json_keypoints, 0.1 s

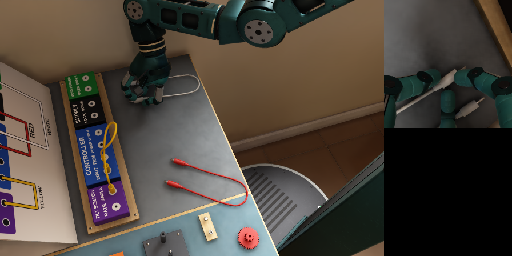R 450 241 21, 14 23 -96, 99 0 15, 20, tips 0 -19 152, 15 9 152, -16 9 152. Base. Camera -5 544 757, 35 -39 -85, -68 -73 6
{"arm": {"points": [433.1, 213.2, 136.7, 430.4, 241.0, 18.3, 469.6, 241.2, 24.1], "thumb": [0.0, -18.6, 152.5], "index": [15.1, 8.7, 151.5], "middle": [-15.8, 9.1, 152.4]}, "base": [0.0, 0.0, 0.000]}

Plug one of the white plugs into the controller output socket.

{"arm": {"points": [432.8, 215.6, 132.8, 429.3, 242.9, 14.3, 469.4, 243.0, 20.0], "thumb": [0.0, -19.2, 152.5], "index": [16.4, 9.4, 152.8], "middle": [-15.4, 9.5, 152.4]}, "base": [0.2, 0.0, 0.000]}
